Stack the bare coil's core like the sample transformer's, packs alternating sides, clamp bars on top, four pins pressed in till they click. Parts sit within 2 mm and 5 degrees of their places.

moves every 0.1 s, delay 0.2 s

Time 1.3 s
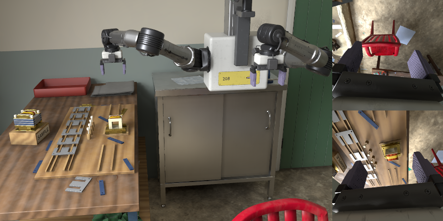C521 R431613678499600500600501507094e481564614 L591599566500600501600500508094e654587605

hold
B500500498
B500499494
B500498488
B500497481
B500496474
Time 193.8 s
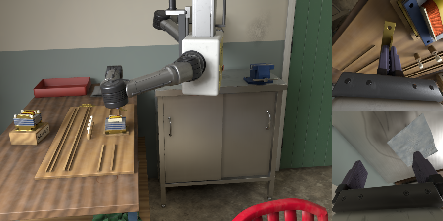C521 R563613853500600501480501402094e487564822 L433657671500600500434500425002e446612590

L499494446499465500500
L500498453500467500500
L500503461500471500500
L499509474499480500500
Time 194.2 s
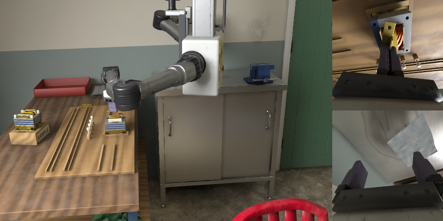C521 R563613853500600501480501402094e487564822 L432653646501600500484500401002e465608569

L498514486499490500500
L499516497500496500500
L500515502
L500509503
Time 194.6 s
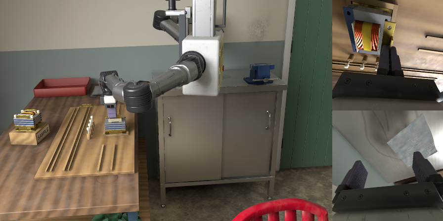C521 R563613853500600501480501402094e487564822 L432657636501600500509500400002e471608565

hold
hold
L500500500
hold
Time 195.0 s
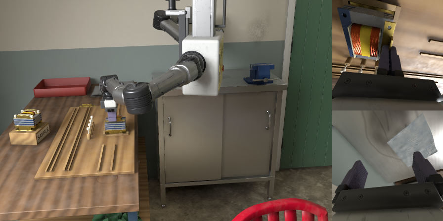C521 R563613853500600501480501402094e487564822 L432660637501600500510500400002e471609565

L501502501
L501504501
L501505501
L500504501
L500502501
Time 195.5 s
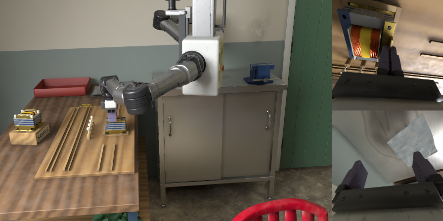C521 R563613853500600501480501402094e487564822 L433662638501600500510500400002e470610566

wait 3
L500499501
hold
L500500501
hold
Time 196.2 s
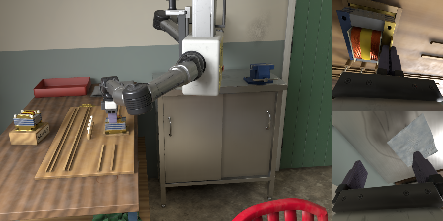C521 R563613853500600501480501402094e487564822 L433662638501600500510500400002e470610566

hold
hold
L500500500500500500515
L500500500500500500506
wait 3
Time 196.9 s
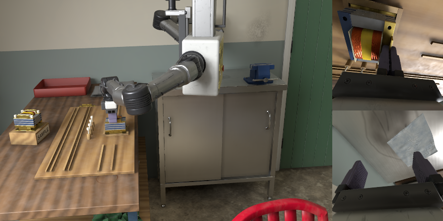C521 R563613853500600501480501402094e487564822 L433662638501600500510500400002e470610566

hold
hold
hold
L500496499
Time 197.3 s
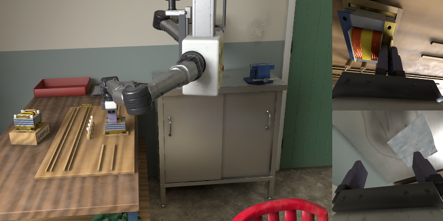C521 R563613853500600501480501402094e487564822 L433662638501600500510500400006e470610566

L500489500
L498486504500502500500
L495488510500506500500
L491492520500515500500e480498516
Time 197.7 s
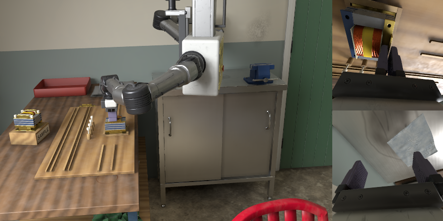C521 R563613853500600501480501402094e487564822 L432659639501600500509500400006e470609566

L487493530500526500500
L483495539500536500500
L480498546500542500500
L478501550500545500500
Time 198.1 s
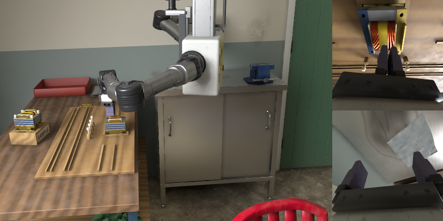C521 R563613853500600501480501402094e487564822 L428656647501600500483500402006e463609571

L478502552500545500500
L479503553500545500500e467501549
L480504553500545500500e471499549
L479505551501546501500
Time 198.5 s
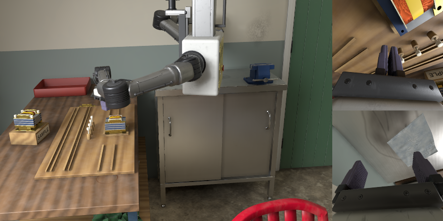C521 R563613853501600501480501402094e487564822 L418657670501600499422500437006e444612593

L478505550501545501500
L477506550500545500500
L478506551500545500500
L478506552501546500500
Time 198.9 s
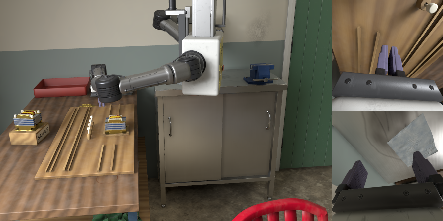C521 R563613853501600501480501402094e487564822 L410658689500600499401500489006e436612609

L478505552501546501500e491497554
L478505551500545501500e494494556
L479505551500545501500
L479507551501545500500
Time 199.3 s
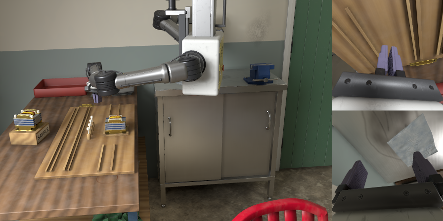C521 R563613853501600501480501402094e487564822 L399661712500600499419501558006e430611637

L479510550501545500500
L480512545501543501500
L482512538500539501500
L485512528500528501500
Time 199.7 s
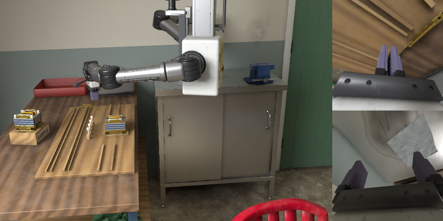C521 R563613853501600501480501402094e487564822 L390664733500600500469500595006e432612663

L490512519500515501500
L494509510
L497505503500501501500
hold
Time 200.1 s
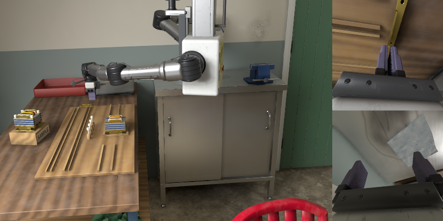C521 R563613853501600501480501402094e487564822 L386668741500600500496500600006e436613677

hold
hold
hold
L500505500501500500512
L500511500
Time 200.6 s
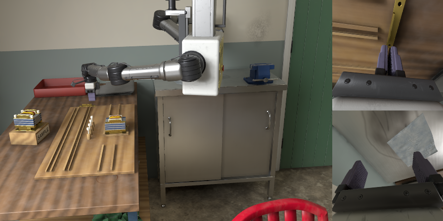C521 R563613853500600501480501402094e487564822 L385669742499600500496500600006e437614679

L501515499
L501514499
L500513499
L499511500
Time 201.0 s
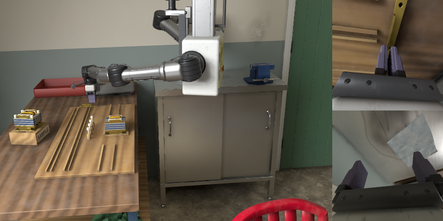C521 R563613853500600501480501402094e487564822 L386673742499600501496499600015e437617679

L500507500
hold
hold
hold
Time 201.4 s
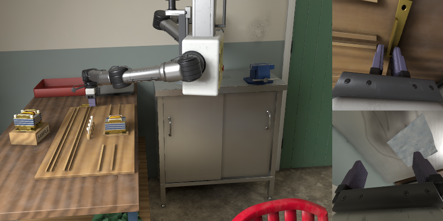C521 R563613853500600501480501402094e487564822 L385677742499600501496499600018e438618680

L500499500500500500482
hold
hold
hold
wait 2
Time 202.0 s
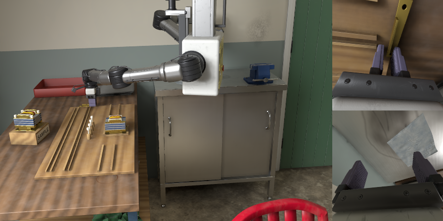C521 R563613853500600501480501402094e487564822 L386677741499600501496499600018e438618679

hold
hold
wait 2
L500494500
L501487498500499500500
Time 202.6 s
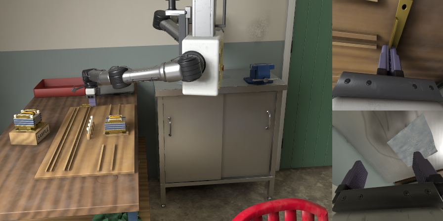C521 R563613853500600501480501402094e487564822 L386677741499600501496499600002e438618679

L502485492500493500500e491491482
L505487485500486500500e487490472
L509488477500476500500e485493462
L512488471500467499500
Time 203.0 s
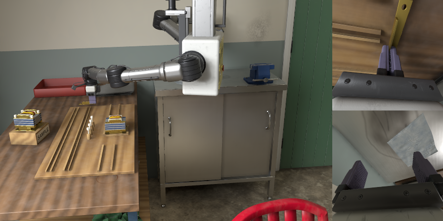C521 R563613853500600501480501402094e487564822 L386673739499600500489499599002e436616676

L514489466500460499500
L516490463500457499500
L517490461500456499500
L518490459500455499500e497498449
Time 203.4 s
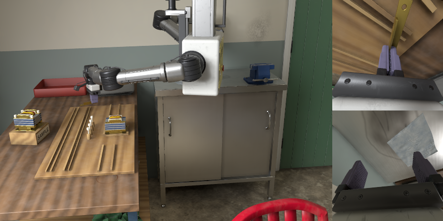C521 R563613853500600501480501402094e487564822 L393667726499600500438499579002e430614653

L518491459500455499500e499496452
L518490459500456499500
L518491460499456499500
L517491460499455499500
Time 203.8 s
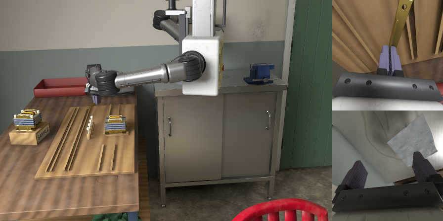C521 R563613853500600501480501402094e487564822 L399664711499600500406499535002e430613638

L517492460500455499500
L516493459500455500500
L516494459500455500500e512498459
L516495459500455499500e514497459
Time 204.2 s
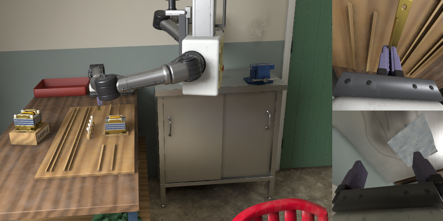C521 R563613853500600501480501402094e487564822 L407660695500600500404500473002e433614620

L516494460500456499500
L516494460500456499500
L516495462500456500500
L516496463500456500500
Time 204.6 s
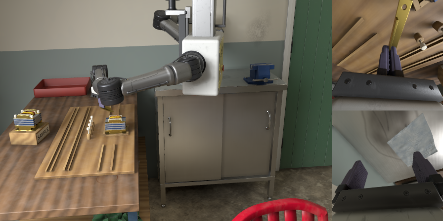C521 R563613853500600501480501402094e487564822 L415657677500600500445500417002e441613599

L515497468499460499500
L514499472499467499500
L511502478500478499500
L507505483500488500500e512497484
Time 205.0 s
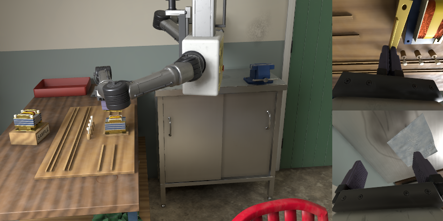C521 R563613853500600501480501402094e487564822 L421656665500600500493500400002e447613589

L503509489500495500500
L501511493
L500509497
hold
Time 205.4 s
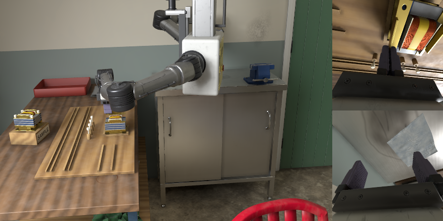C521 R563613853500600501480501402094e487564822 L424659658500600500509500400002e452612582

hold
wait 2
L500502499
L500504497
L499505497
